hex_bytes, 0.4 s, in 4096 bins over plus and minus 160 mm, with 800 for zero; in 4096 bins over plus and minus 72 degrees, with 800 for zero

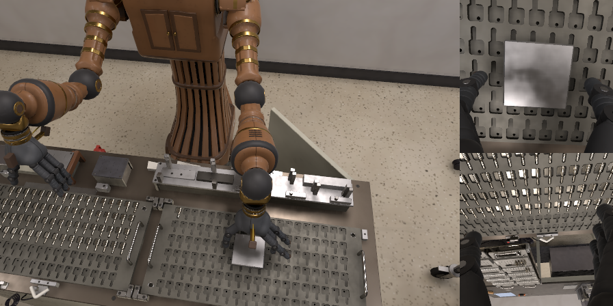R -532 776 415, -4 94 -33, 99 -1 -13, 126, tips 0 -75 145, 23 74 147, 0 74 147, -23 74 147. L 37 906 280, -5 94 -34, -99 0 14, 114, tips 0 67 145, 23 -102 129, 0 -65 147, -23 -102 129. Camera 1758, -2 84 55, 100 2 0

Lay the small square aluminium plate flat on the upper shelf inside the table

8008008008008008000008008008008008008008008008008008008007A17FA8F1800800800180800800800800800800800800800800800800
